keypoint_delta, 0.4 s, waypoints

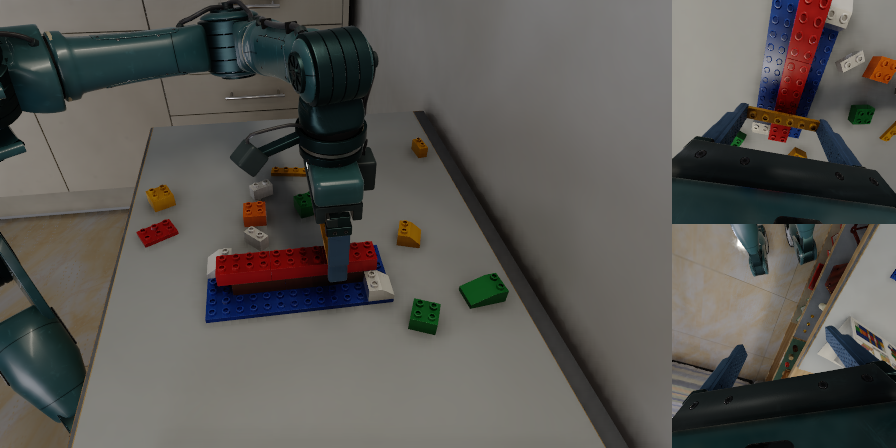R -390 178 102, 0 100 0, 73 0 68, 110. L -1 382 409, 0 100 0, -16 0 99, 95. Base. Camera 463, 1 66 75, 100 -2 0

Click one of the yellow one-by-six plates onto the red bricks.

R500500500 L500507500502501492498501510 B500500500
